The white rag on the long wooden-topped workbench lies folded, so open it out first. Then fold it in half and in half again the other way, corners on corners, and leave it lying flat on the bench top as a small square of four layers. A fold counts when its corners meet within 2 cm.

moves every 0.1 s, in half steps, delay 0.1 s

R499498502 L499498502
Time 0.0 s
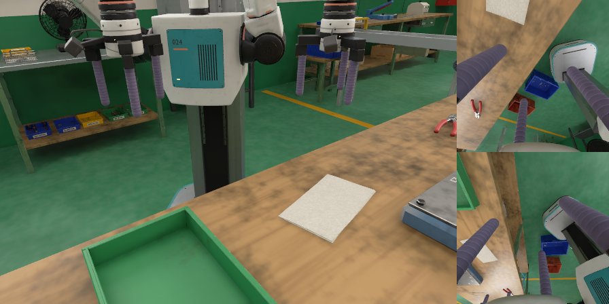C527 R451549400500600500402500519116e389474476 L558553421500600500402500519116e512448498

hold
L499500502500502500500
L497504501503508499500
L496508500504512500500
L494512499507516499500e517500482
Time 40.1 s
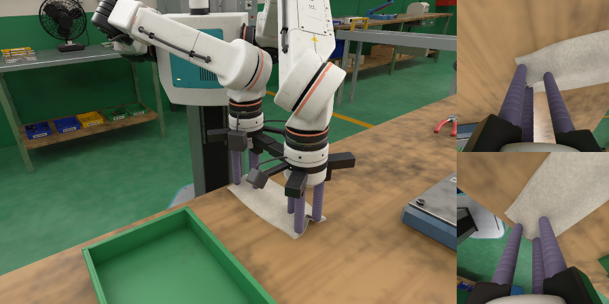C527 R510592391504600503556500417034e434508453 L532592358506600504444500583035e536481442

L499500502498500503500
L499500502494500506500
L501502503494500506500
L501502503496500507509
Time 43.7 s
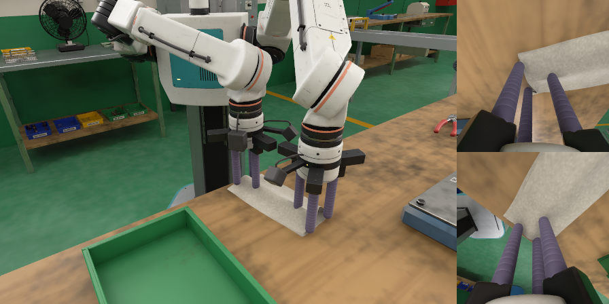C527 R509592391504600503556500417034e434508453 L536592359501600502435499576046e540479444

R500492504503500495506
R501486507505496491528
R497488510502490497500e497498501
R498496512499486502500e510494503
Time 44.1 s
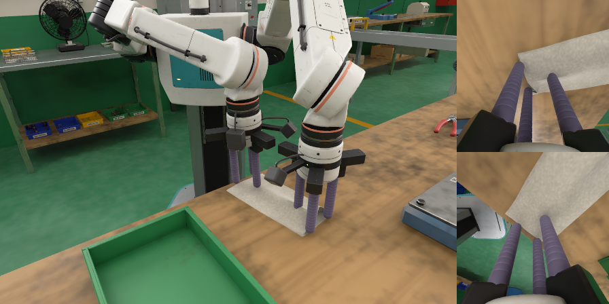C527 R510591391507600505558500419051e432509453 L536592359501600502435499576046e540479444

R499500511497486505500
R497502505494490506500
R496504503494494506500
R496506503494498506500
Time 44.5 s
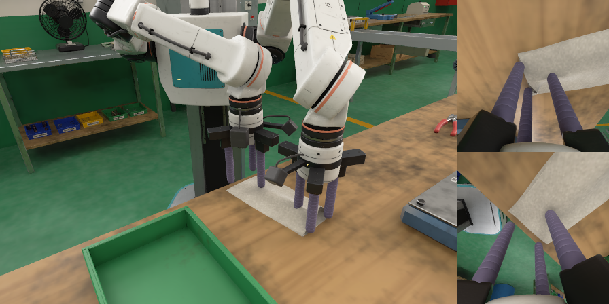C527 R509591393503600502565500424062e434506454 L536592359501600502435499576046e540479444

R497506501
R499504502499500502494
R497502501499500502500
R497498498500500500488
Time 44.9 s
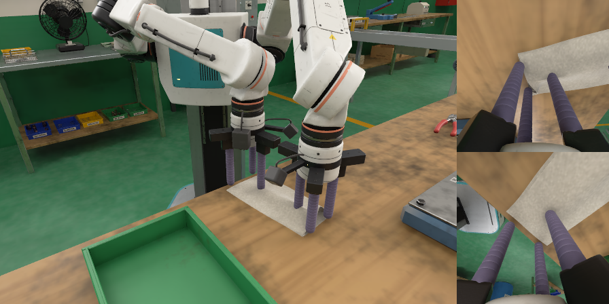C527 R509593392501600501565500424058e435506454 L536592359501600502435499576046e540479444

R496498495
R496500495500500500494
R497500498500500500500
R497498498501500498494
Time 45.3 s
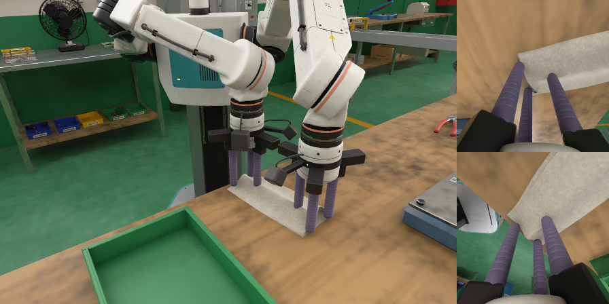C527 R509593391501600501566500424045e435507454 L536592359501600502435499576046e540479444

R496498495
R496498495
hold
hold
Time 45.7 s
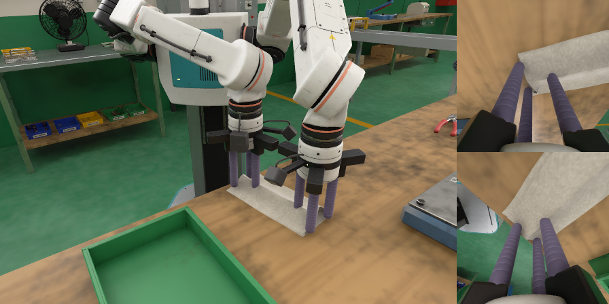C527 R508593390501600501565500424039e435508454 L536592359501600502435499576046e540479444

hold
R499498502501500498500
R499498502502500497494 L499500502500500500493
R497498501502500497500 L495500502
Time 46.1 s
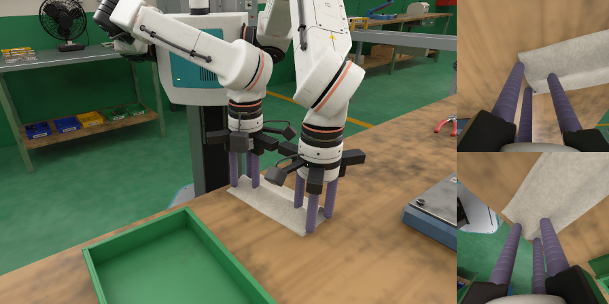C527 R508593390502600502565500424039e435508454 L536592359501600502435499576046e540479444

R497498498501500498491 L492498502501500498486
R497498498 L490498501
R497498498501500498493 L491500500499500497493
R497498498 L490500501501500498500
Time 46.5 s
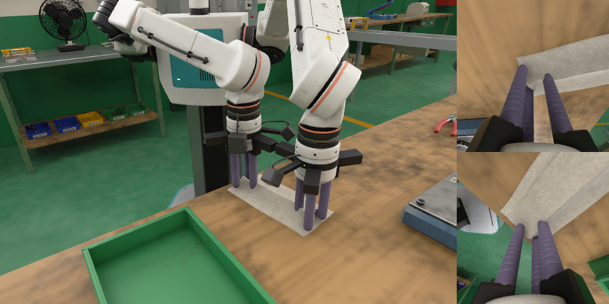C527 R508593389503600503566500424024e435509453 L535592359502600502435499576027e539479443

R497498498501500498496 L492498502501500498490
R497500496 L491498500501500498500
R497500498501500498500 L493498501502500497500
hold
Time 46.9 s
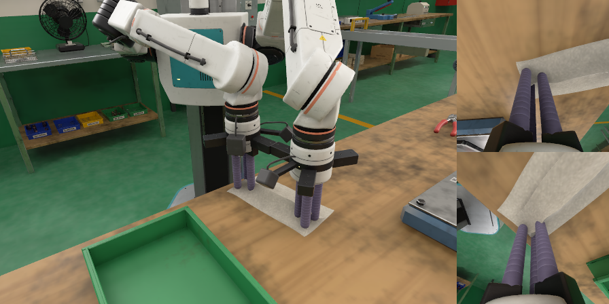C527 R508593388504600504566500424018e435510453 L533592359503600503435500576015e537480443

R497498501 L496500503
hold
hold
R497500498499500502491 L493498501499500502492
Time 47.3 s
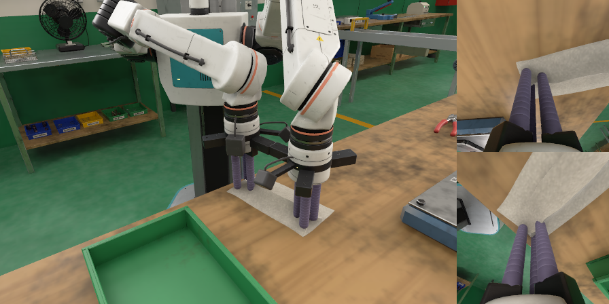C527 R508593388505600504566500424018e435510453 L533592359504600504435500576015e536480443

R494498494498500503500 L490498501
R495498497494498506500 L493500501495498504500
R496500500493496508500 L495498502494496506500
R499498502494498506500 L498498503495498504500
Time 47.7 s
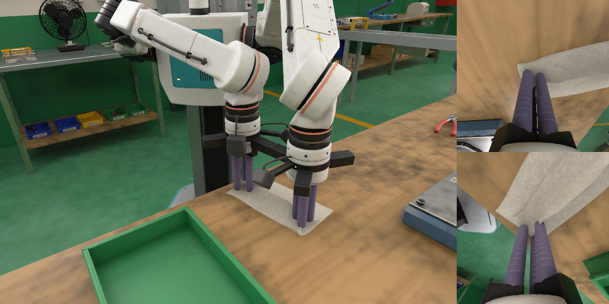C527 R507593386502600501566500425015e436510453 L532592358501600502434500575009e537480443

R499496502497500501497 L499496502
R496484500500502500500 L496484495499502502500
R493468496500506500500 L490468490500504500500
R487446495500506500500 L483446486500506500500
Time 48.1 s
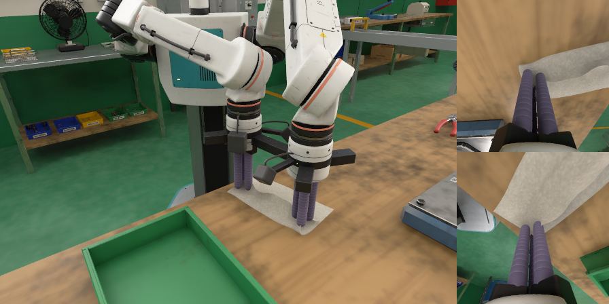C527 R506591386500600500566500425009e437509454 L531591357500600500434499575009e538479444

R481434494500506500500 L476432485498506499500
R484452496 L484452491
hold
L500500500
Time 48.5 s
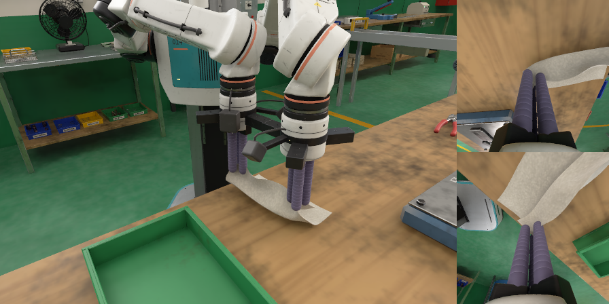C527 R504580384500600500563500422009e436504455 L528580355500600500437501577009e537477445

hold
R498498503
hold
R497496505 L497496505
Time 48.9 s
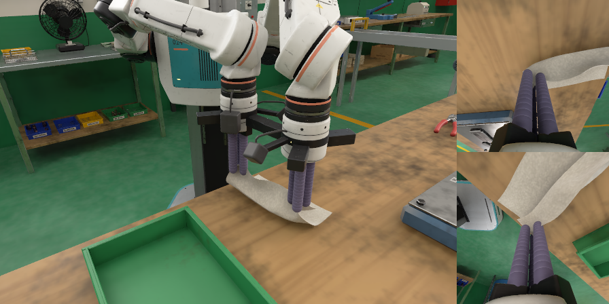C527 R504581384500600500563500422009e436504455 L528580354500600500437500577009e537477445

R497496505 L497496505
hold
R496498503
hold
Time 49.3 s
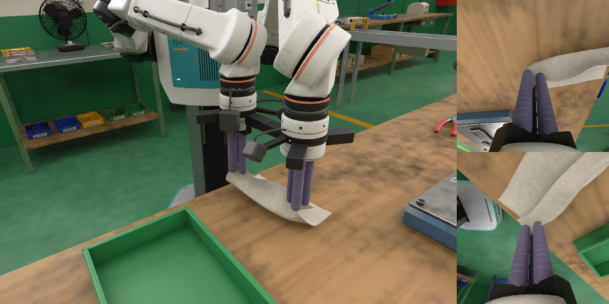C527 R504580384500600500563500422009e436503455 L528580355500600500437500577009e537477445

hold
R488466498500502500500 L486466492500504500500
R475434491500506500500 L473434483500506500500
R467420489498506499500 L463420480500506500500
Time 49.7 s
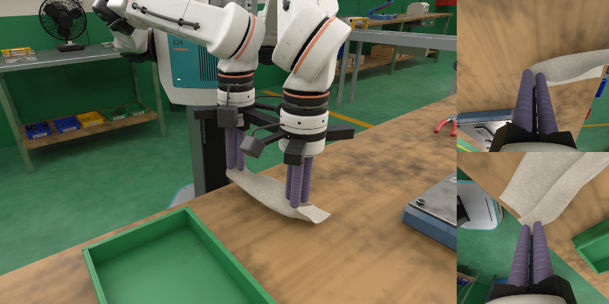C527 R502576383500600500562500422009e436502456 L526576353500600500438500579009e536477445

R465424490500506500500 L462424479500506500500
R463430484500506500500 L458430477500506500500
R462436481500506500500 L456436476500506500500
R462448486500506500500 L459448479500506500500
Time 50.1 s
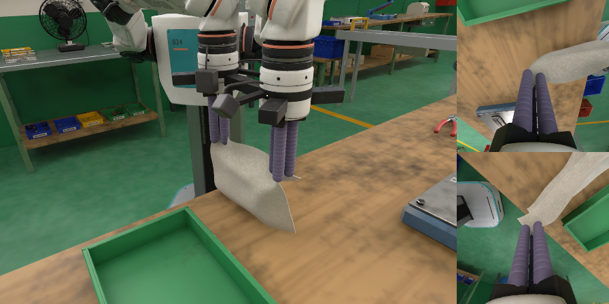C527 R495560380500600499558500419009e434496458 L517560347500600500442500581009e533478444

R468462491500506500500 L462462486500506500500
R481480497 L478478495
L493492501
R500498504
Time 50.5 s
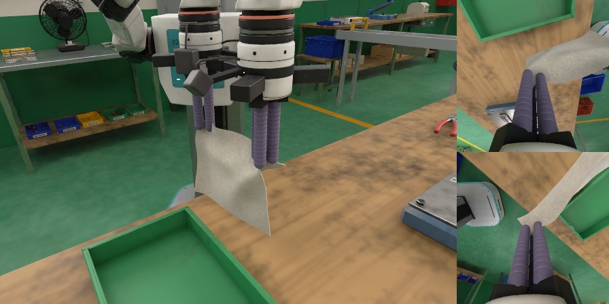C527 R489553377500600500556499417009e433494459 L511553344500600500444500583009e529482442

hold
hold
hold
hold
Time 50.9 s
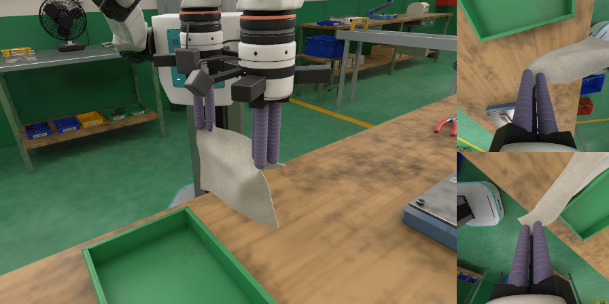C527 R490553377500600500556500417009e433495459 L511553344500600500444500583009e529482442

R498500503
hold
hold
hold
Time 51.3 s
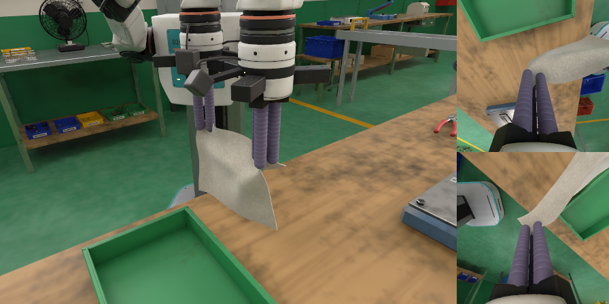C527 R490553377500600500556500417009e433495459 L511553344500600500444500583009e529482442

hold
hold
hold
hold
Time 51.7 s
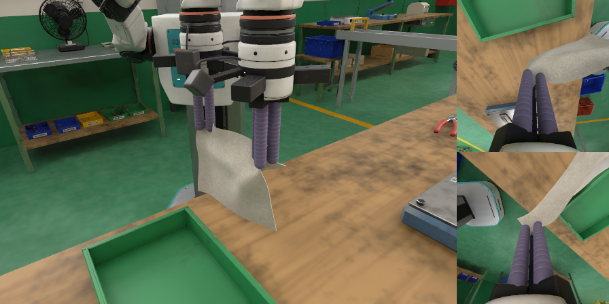C527 R490553377500600500556500417009e433495459 L511553344500600500444500583009e529482442

hold
hold
hold
hold
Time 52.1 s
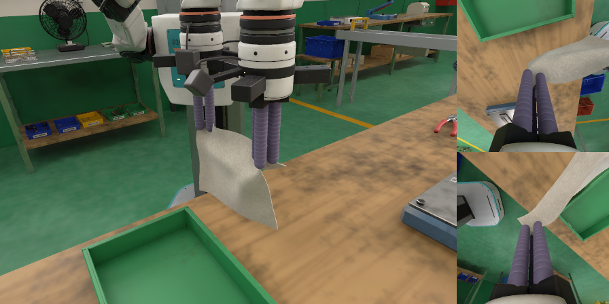C527 R490553377500600500556500417009e433495459 L511553344500600500444500583009e529482442

hold
hold
R502516508 L503514506
R511532513 L512532511
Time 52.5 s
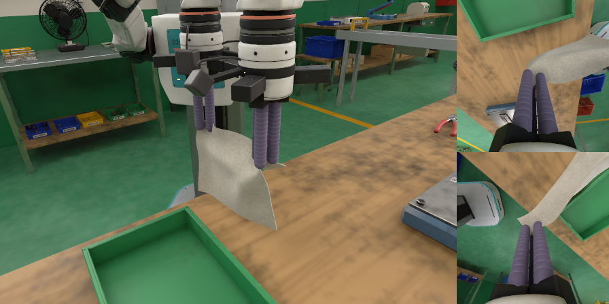C527 R490554377500600500556500417009e433495459 L511553344500600500444500583009e529482442

R525542521 L525540521
R537542528 L539542529
R545540534 L545540534
R547538535 L547538535
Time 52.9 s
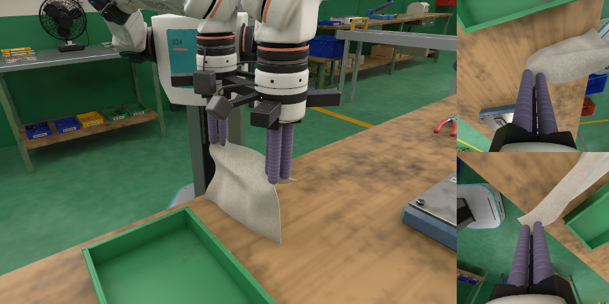C527 R496563382500600500556500417009e433496458 L518563349500600500444500583009e532478444

R545540534e522514498 L545538534
R543542533e523514499 L545542534
R542544532 L543542533
R542546532 L543544530
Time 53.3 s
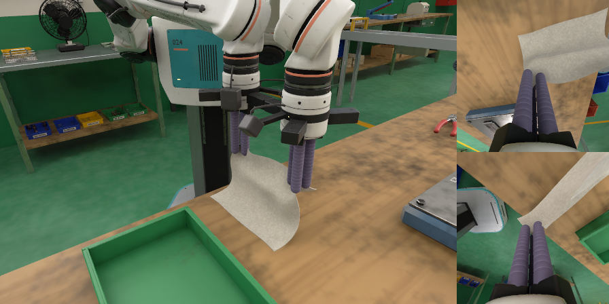C527 R507573389500600500556500417009e436498458 L529573356500600500444500583009e539474448

R539548529 L541546529
R537550528 L538550530e514506496
R536552527e516542488 L536552527
R530552524e512546486 L530550524
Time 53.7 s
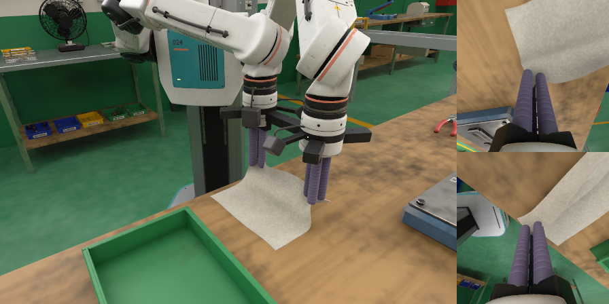C527 R516584395500600500556500417009e440502457 L538584362500600500444500583009e543473449

R520540518e509536489 L521540516
R511526513500500500505e507528492 L512524511500500500505
R504514509 L507512508
R502508508500500500518 L506508506500500500518
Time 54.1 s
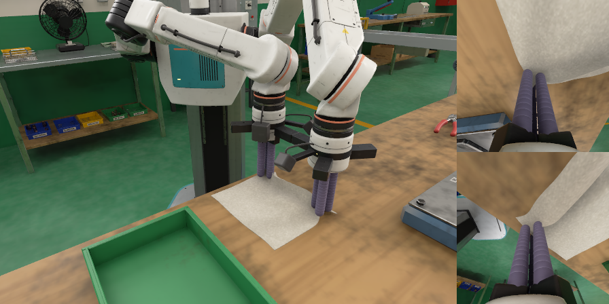C527 R520593398500600500556500417009e442509455 L542592365499600500444500583013e546474448

R503502511 L508504502
R506500515500500500515 L512500502500500500515
R507500516 L516500504
R507502516500500500516 L516498504498500499516
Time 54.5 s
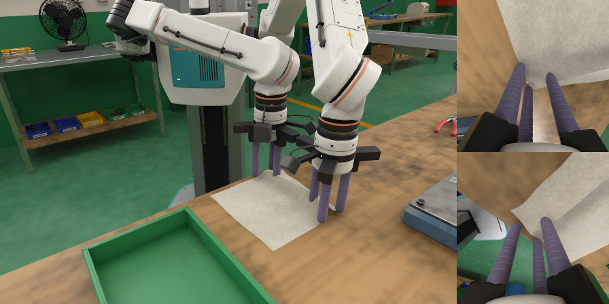C527 R521593400500600500556500417042e442510455 L544593365499600500444499583042e547475448

R508502518 L516498504
R508500518500500500515 L515500506500500500515
R506500517 L516500504
R506500517 L516498504
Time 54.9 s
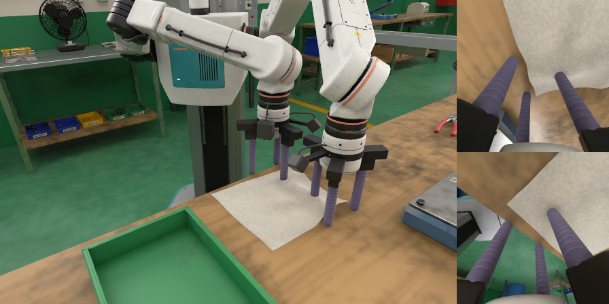C527 R523593403500600500556500417071e442509455 L548593366500600500444500583072e549475449

L510496503
R501494507 L503492504
R496478503 L496476500
R489460499 L490460497
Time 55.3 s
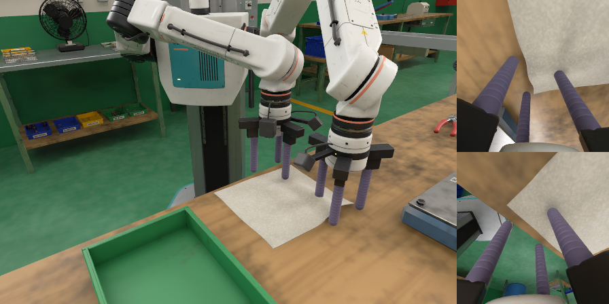C527 R524592405500600500556500417072e442508455 L550592366499600500444499583072e551475449

R476456489 L478456490
R464464482 L465464481
R455482475 L455480473
R454496472 L454496472
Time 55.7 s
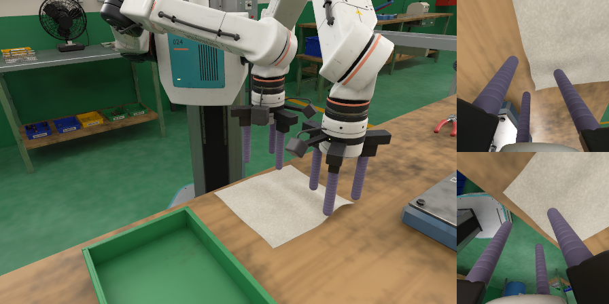C527 R519584401500600500556500417072e439504456 L545584362500600500444500583072e548473450

R464500478 L464500478
R479498488 L481498489
L491496500
L496496503
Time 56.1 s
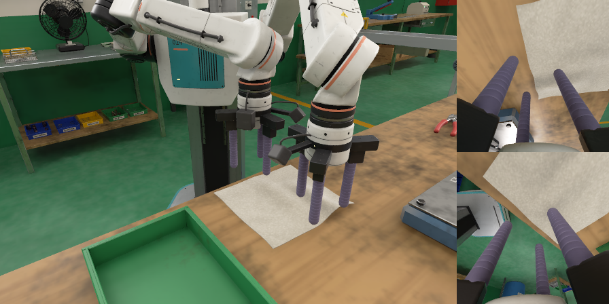C527 R512585396500600500556500417072e434504455 L538584358500600500444500583072e544476446

R498498503
hold
hold
hold
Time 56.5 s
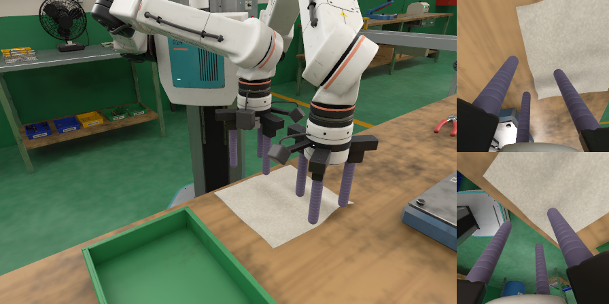C527 R512585397499600500556500417072e434504455 L538584358500600500444500583072e544476446

R499496502
L501498503
R499498502
L499498502
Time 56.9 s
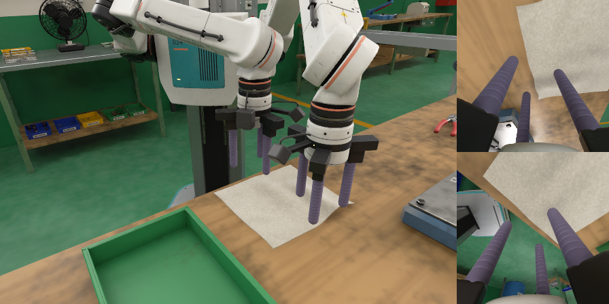C527 R512584397499600500556500417072e434504455 L538584358500600500444500583072e544476446

hold
hold
R504514505500502500500 L500514504500502500500
R508530507500504500500 L501530507500504500500
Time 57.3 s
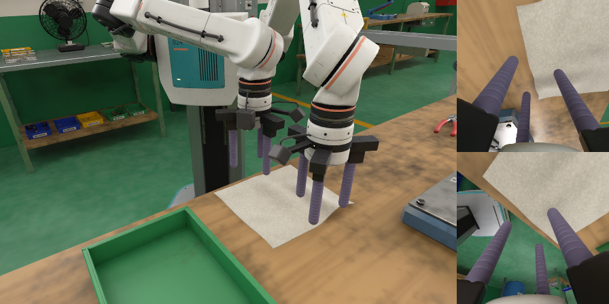C527 R513585396500600500555500417072e435504455 L538585358500600500445500583072e544476446

R506536506 L500534504
R503530504 L499528502
R498520503 L498520503
R499512502498500499490 L500512504498502499490
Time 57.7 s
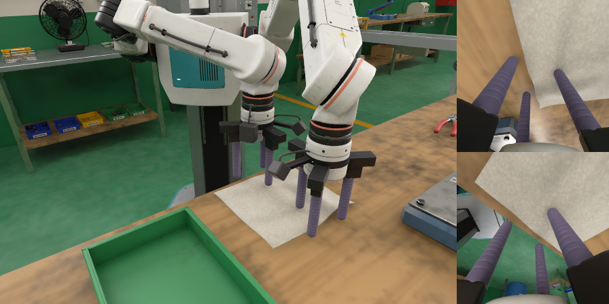C527 R514592397499600500554501416072e436508454 L538592358499600500446499584072e544479444

L497502505
R498502499500500500481 L496502507500500500481
R500502496 L497502505
R502502497500500500488 L497502505500500500491
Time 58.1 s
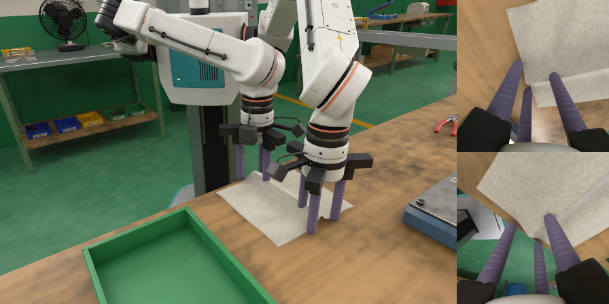C527 R514593397500600500554500416053e436509453 L538593359500600500446500584053e544479444

R501502498 L496502507
R500502500500500500491 L497500505500500500491
R501502498 L496502507
R501502498502500501491 L496502507498500499491
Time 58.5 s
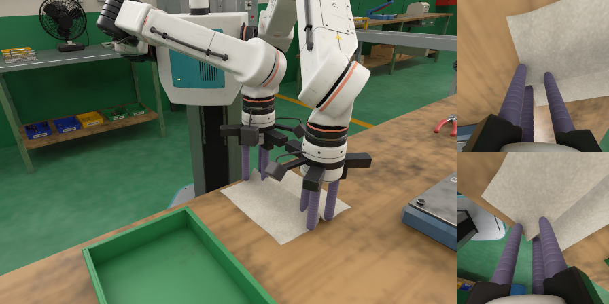C527 R515593396500600500554499416035e437510453 L538593360499600500446499584035e544479444

R501502498 L496500507
R501502498500500500490 L496500507500500500490
R501502498 L496500507
R500500500500500500492 L497500505500498500492
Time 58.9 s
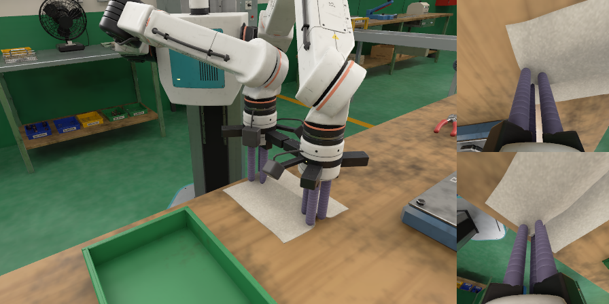C527 R515593395500600500554500416016e438510453 L537593361500600500447500585017e543478445

R501500498 L496500507
R501500498500500500497 L496500507500500500497
L497498505
R499496502 L498494503501500498500
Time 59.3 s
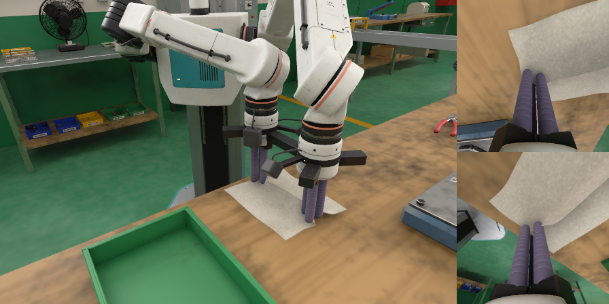C527 R516593394500600500554500416009e439511454 L536593361500600500446500584010e543477445

R502482505504500493506 L503482504504500493500
R506468510508500486500 L509468505508500486500
R508456514513500480500 L513454510512500479500
R515448518516500475500 L518448512516500475500
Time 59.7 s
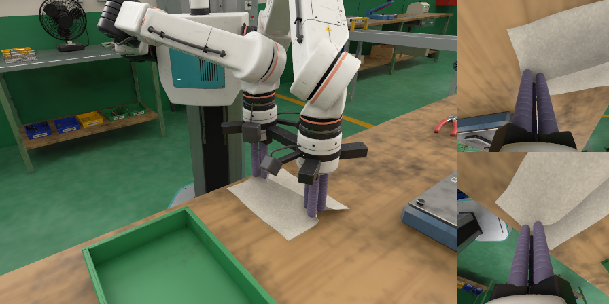C527 R517589395507600504554500416009e437510453 L538588362507600504446500584009e540477446

R522448522518500471500 L526448515518500471500
R526452523518500471500 L531452517518500471500
R529456525518500471500 L534454521518500471500
R533458527517500473500 L538458523517500473500
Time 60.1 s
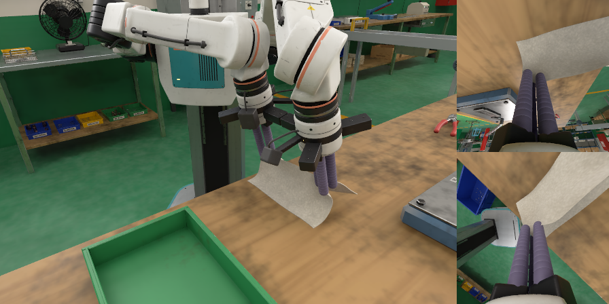C527 R522578399527595517554500416009e430511452 L544578365527595517446500584009e531477445

R536460529516500475500 L539460524516500475500
R536466529515500476500 L541464525514500476500
R535474528512500479500 L537472525512500479500
R529480525509500484500 L531480522510500483500
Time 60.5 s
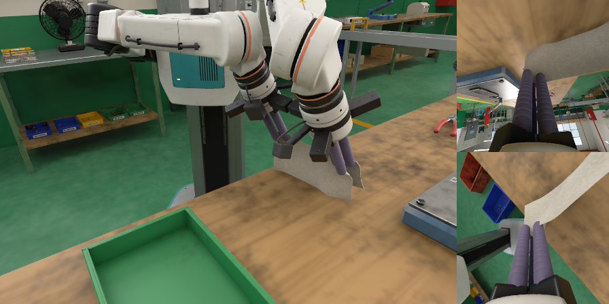C527 R531570405543586528554500416009e427515450 L552570370543586528446500584009e526478445

R516488516505500491500 L518488512506500490500
hold
hold
hold
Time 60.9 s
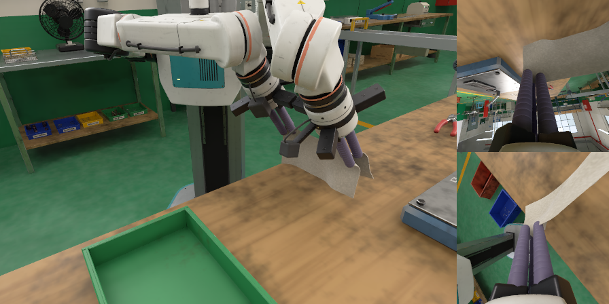C527 R534568407548582530554499416009e426517450 L556568372548582531446500584009e524479445

hold
hold
hold
hold
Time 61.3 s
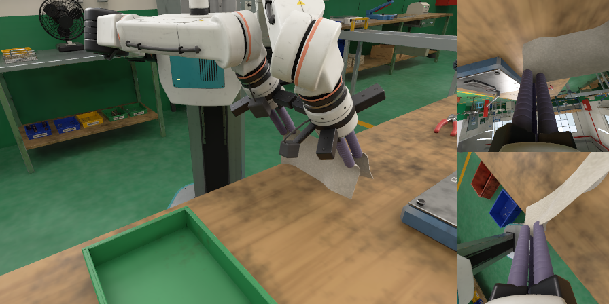C527 R534568407549582530554499416009e426517450 L556568372548582531446500584009e524479444

hold
hold
hold
hold
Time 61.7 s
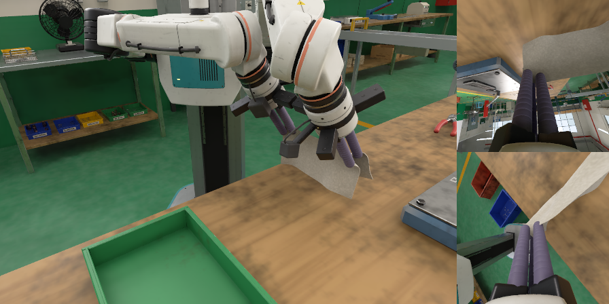C527 R534568407549582530554499416009e426517450 L556568372548582531446500584009e524479444

hold
hold
hold
hold
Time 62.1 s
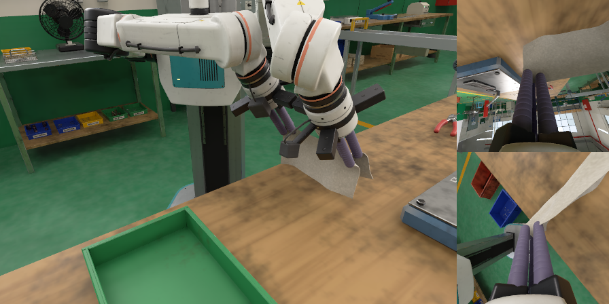C527 R534568407549582530554499416009e426517450 L556568372548582531446500584009e524479444

hold
hold
hold
hold
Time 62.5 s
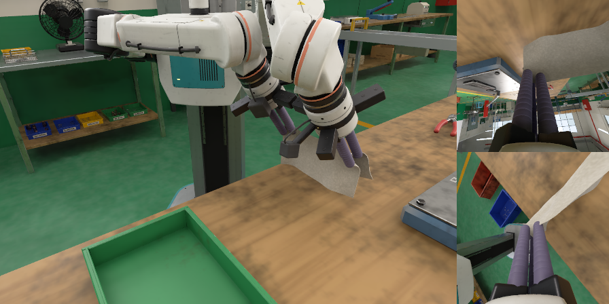C527 R534568407549582530554499416009e426517450 L556568372548582531446500584009e524479444

hold
hold
hold
hold
